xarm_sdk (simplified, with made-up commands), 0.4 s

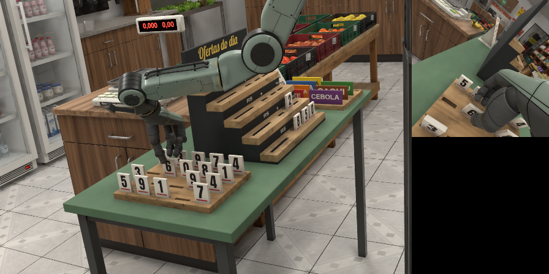R 585 -22 865, -1 0 -100, -26 -96 1, 28, tips 19 33 149, 31 79 150, 8 80 150, -13 48 80. Base. Camera 19 1319 1391, 30 -90 -32, -95 -27 -13
arm.set_servo_cartesian([584.9, -21.9, 865.4, 179.6, 0.3, -15.3])
arm.set_gripper_position(207)
arm.move_thumb(19.2, 32.5, 149.0)
arm.move_index(30.7, 79.5, 150.1)
arm.move_middle(7.8, 79.9, 149.6)
arm.move_ring(-13.3, 48.3, 79.5)
base.move(0.0, 0.0, 0.0)

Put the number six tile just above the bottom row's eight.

arm.set_servo_cartesian([585.5, -21.2, 852.8, 178.9, 0.0, -15.3])
arm.set_gripper_position(206)
arm.move_thumb(19.4, 32.4, 149.0)
arm.move_middle(7.9, 79.9, 149.5)
arm.move_ring(-13.3, 48.4, 78.9)
